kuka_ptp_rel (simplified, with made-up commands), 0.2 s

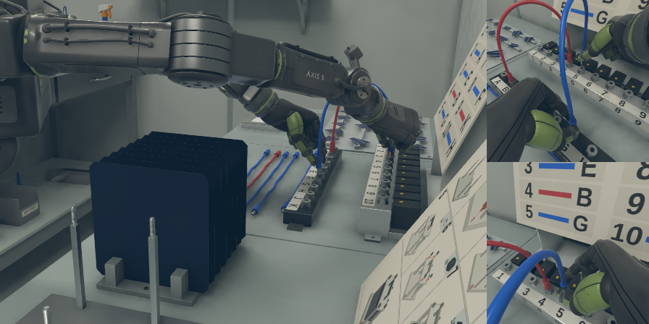R joints 91 24 -111 49 98 -20 61, 761 -142 105, 25 61 -75, 94 -33 5, 0, tips 15 36 124, 16 56 125, 6 45 63, -11 43 56, -22 42 51. L joints 78 2 -88 75 31 -68 123, 606 -133 80, 27 -52 -81, -89 -45 0, 0, tips 15 -37 124, 16 -58 126, 7 -45 62, -10 -43 56, -22 -42 51. Torso joints 372. Base. Camera 212 -1072 391, 24 92 -31, 97 -25 2

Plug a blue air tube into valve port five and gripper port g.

R: PTP_REL {A1 -0.35, A2 -0.17, A3 -0.24, A4 -0.11, A5 -0.49, A6 0.10, A7 0.28}
L: PTP_REL {A1 -0.16, A2 -0.80, A3 -0.56, A4 -0.87, A5 -0.21, A6 -0.68, A7 -0.67}
L: GRIP(0.1)
